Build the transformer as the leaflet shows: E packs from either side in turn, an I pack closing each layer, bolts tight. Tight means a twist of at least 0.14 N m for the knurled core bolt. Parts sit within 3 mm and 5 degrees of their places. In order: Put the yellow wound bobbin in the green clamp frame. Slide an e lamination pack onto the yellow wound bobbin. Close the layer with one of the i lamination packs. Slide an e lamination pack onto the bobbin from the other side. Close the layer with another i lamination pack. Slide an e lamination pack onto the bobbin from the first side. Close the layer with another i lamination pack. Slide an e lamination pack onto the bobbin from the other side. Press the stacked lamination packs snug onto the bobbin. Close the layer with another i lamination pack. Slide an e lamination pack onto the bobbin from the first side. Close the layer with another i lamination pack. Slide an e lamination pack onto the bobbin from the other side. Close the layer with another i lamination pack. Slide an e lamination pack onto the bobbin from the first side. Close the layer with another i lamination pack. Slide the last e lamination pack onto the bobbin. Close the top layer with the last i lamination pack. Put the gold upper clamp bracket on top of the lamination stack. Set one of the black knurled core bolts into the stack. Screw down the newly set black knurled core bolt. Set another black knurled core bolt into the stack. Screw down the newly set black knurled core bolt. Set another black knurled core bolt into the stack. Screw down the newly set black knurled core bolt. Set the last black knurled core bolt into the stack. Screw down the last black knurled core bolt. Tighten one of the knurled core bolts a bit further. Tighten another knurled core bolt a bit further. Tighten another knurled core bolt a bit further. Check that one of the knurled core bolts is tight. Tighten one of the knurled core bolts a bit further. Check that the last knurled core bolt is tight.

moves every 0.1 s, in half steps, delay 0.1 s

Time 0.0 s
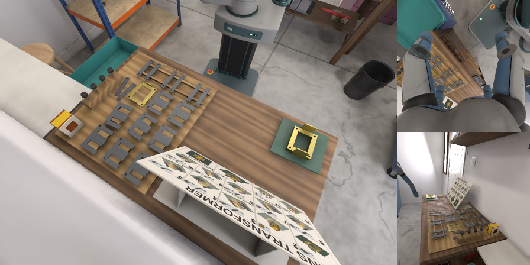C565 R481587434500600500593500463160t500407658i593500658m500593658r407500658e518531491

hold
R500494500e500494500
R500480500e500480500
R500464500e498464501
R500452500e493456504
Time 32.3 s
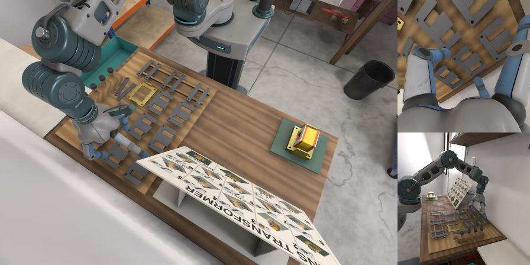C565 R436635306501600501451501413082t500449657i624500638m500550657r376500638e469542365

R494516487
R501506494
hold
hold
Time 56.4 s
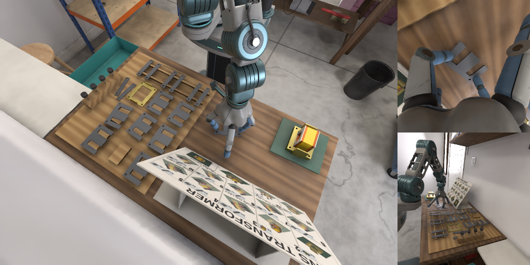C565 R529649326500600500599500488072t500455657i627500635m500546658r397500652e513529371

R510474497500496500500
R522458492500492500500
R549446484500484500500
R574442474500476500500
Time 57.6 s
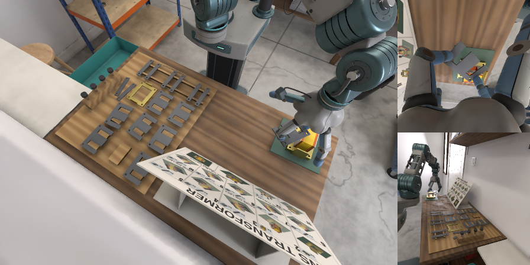C565 R576622309500600501590500544072t500455657i628500635m500546658r397500652e536533366

R614498459499458498500
R612510463499454498500
R599532476497450500500
R576552490497448500500
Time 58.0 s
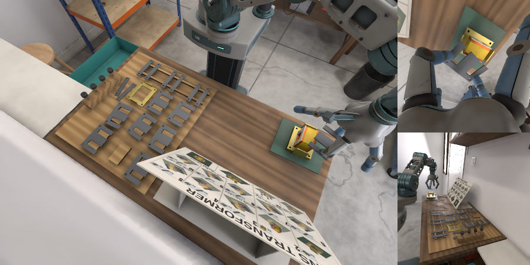C565 R600623301500600501570499571072t500455657i627500635m500546658r397500652e555546358

R541560503497460497500
R509558511497474497500
R492546512499486498500
R489534509
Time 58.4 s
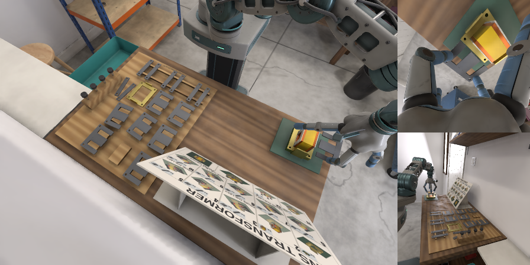C565 R607636302500600501548499587072t500455657i627500635m500546658r397500652e563555356

R494524505
R494514502
R497506503
hold
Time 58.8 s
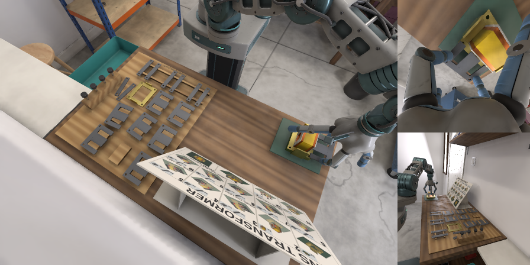C565 R606641303500600501548500588072t500455657i627500635m500546658r397500652e562555356

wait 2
R497498500
R494498499
R493496501499500498500
R493496501
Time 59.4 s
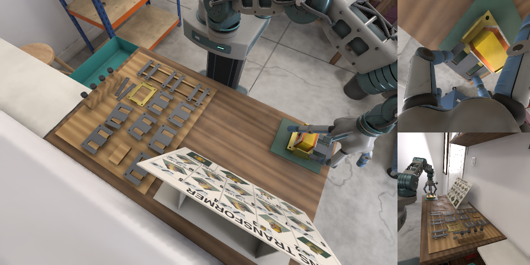C565 R605641303500600501548500588072t500455657i627500635m500546658r397500652e561555356

R495498504
R498500504
hold
R494498499
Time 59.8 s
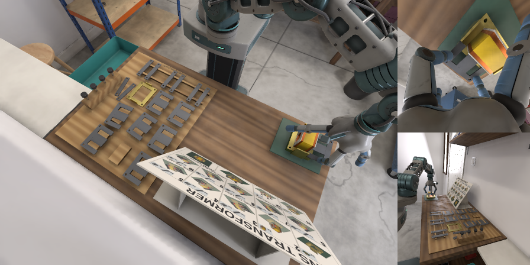C565 R604641303501600500548500588072t500455657i627500635m500546658r397500652e560554356

R496498501
R497498505
hold
R496498501
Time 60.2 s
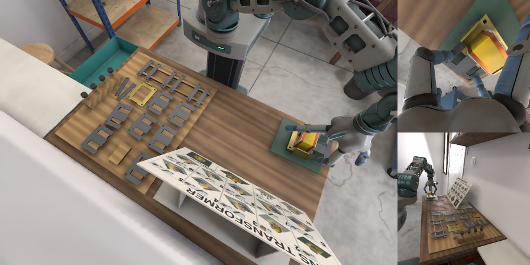C565 R604641304501600500548500588072t500455657i627500635m500546658r397500652e559553357

R494500499
R493500503
R489498506
R489498506
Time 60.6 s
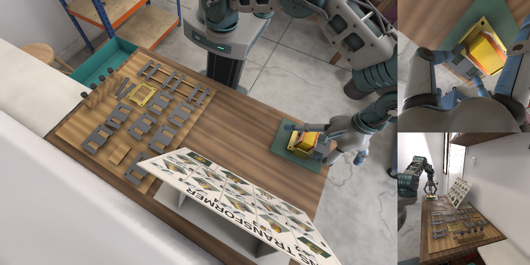C565 R603641304501600500548500588072t500456657i627500635m500546658r397500652e559552357

R491500505
R491502505
R489502506
R488502504
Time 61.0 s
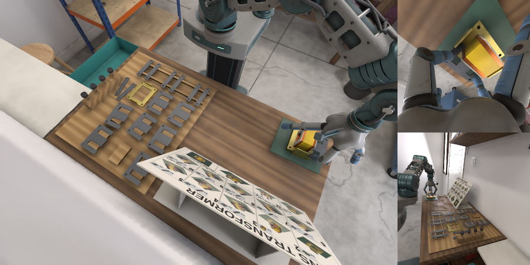C565 R601641305501600500548500588072t500456657i627500635m500546658r397500652e557551357

R488502504
R490502503
R491500505
R494500502
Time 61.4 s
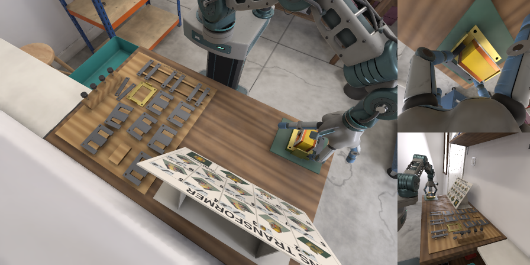C565 R599642306501600500548500588072t500456657i627500635m500546658r397500652e555550358

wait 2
Rt500521494m500466487
Rt500505499m500491498
Rt500498500m500502500
Rt500497500m500503500
Rm500503500
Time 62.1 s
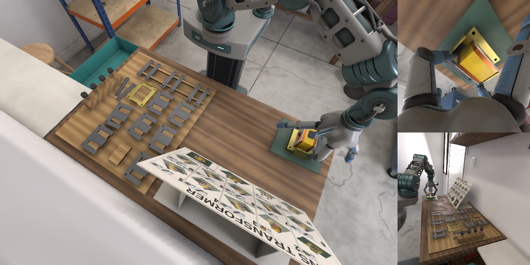C565 R598642307501600500548500588072t500456657i627500635m500547658r397500652e555549358

Rt500497500i499500501m500502500r496500498
Ri498500502r488500493
R501498502i498500502m500500499r487500492
R506496498i498500502r485500490
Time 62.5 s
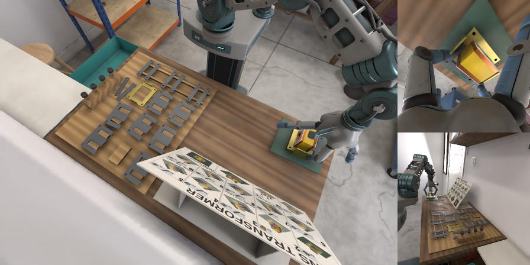C565 R598642307501600500548500588078t500452657i627500636m500549658r393500650e555549358

R520496489m500499500r489500492
R533500484
R539508481i499500501r496500497
R531512485
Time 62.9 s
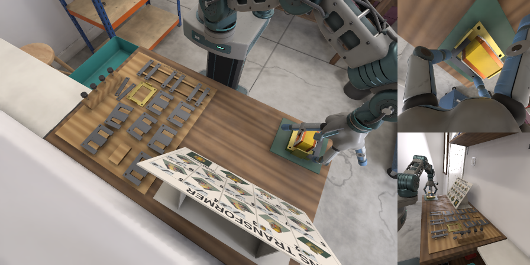C565 R602641305501600500548500588078t500452657i625500637m500549657r378500640e558552357

R512516493498500501500
R494514502r499500499
R482510509i500500499
R478504510i499500501
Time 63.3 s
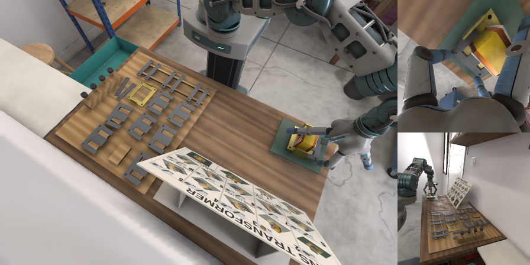C565 R605644303500600500548500588077t500452657i625500637m500548658r376500638e562556356

R482500509
R488498507
hold
R498500501
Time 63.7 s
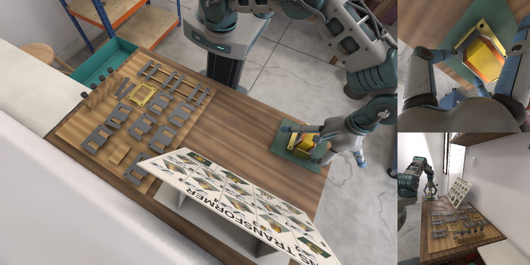C565 R602644305500600499548500588077t500452657i625500637m500548658r376500638e559553357

hold
hold
R502496499t500498501m500502500
R505488496t500497500m500503500
R505474496
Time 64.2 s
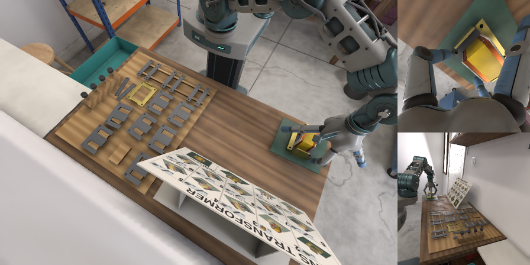C565 R602644305500600500548500588079t500451658i624500638m500549658r376500638e559553357

R500456497500504500500
R485434504500512500500
R467418514500524500500
R445416527500544500500
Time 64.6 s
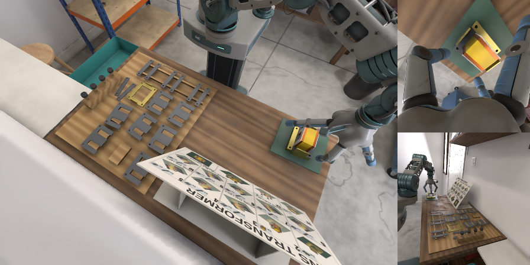C565 R600633305500600499553501585083t500449657i624500638m500551658r376500638e557549358

R423424539503560500500
R411442549503568500500
R400460555503572500500
R395480562501572502500
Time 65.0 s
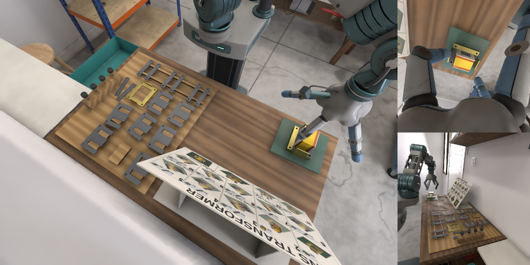C565 R584618314500600499585500553083t500449657i624500638m500551658r376500638e543534367

R394494563501568502500
R394504563503564500500
R395510564503560500500
R395512564503556500500
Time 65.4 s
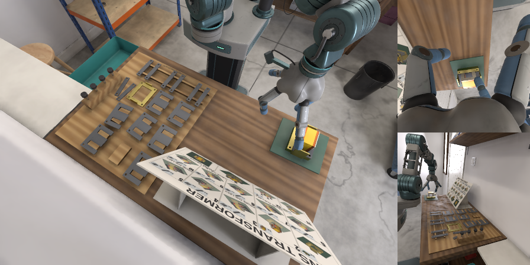C565 R561617327500600499600500505083t500449657i624500638m500551658r376500638e525523380

R394514563503554500500
R392518564503554500500
R392520564503554500500
R394520563503554500500
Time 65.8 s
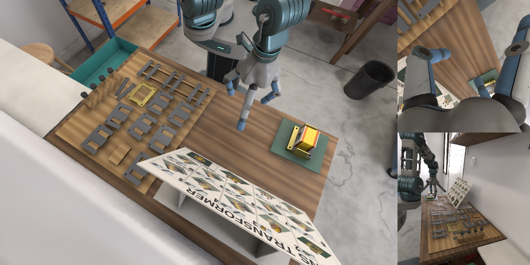C565 R535621343500600499591499460083t500449657i624500638m500551658r376500638e506518397

R395520562501554502500
R397518560501554502500e437498559
R395514562501556502500e430500557
R393512561503558500500e433500560
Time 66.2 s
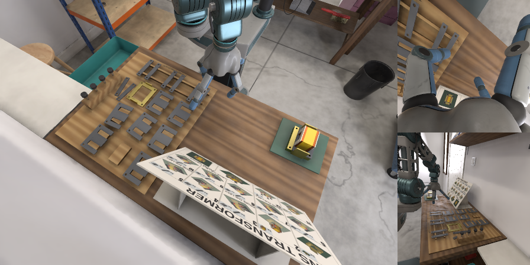C565 R515625354500600499571500430083t500449657i624500638m500551658r376500638e496517407

R395510562502560499500e441500563
R397508560500560500500e449500567
R395508562500558500500e457500568
R395508564502558499500e466502566
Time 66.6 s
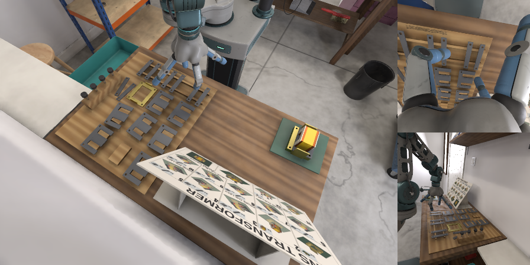C565 R493627367500600499533499406083t500449657i624500638m500551658r376500638e483517421

R395508564503560500500e474502563
R395508562501558502500e478504556
R395510562500556500500
R395516562500556500500
